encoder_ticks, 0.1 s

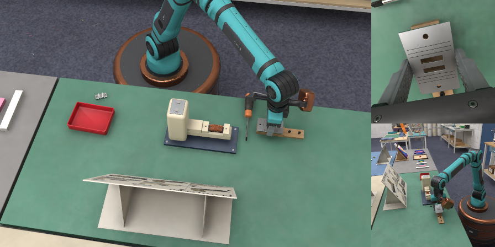R joints -41 20 81 -1 80 -49, 667 516 38, 0 -1 -100, -100 1 0, 56. Camera 1518 351 1295, -54 -9 -83, -14 99 -2
1586,2276,2965,2041,2953,1495,56

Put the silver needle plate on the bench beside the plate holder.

1585,2280,2979,2043,2934,1496,51
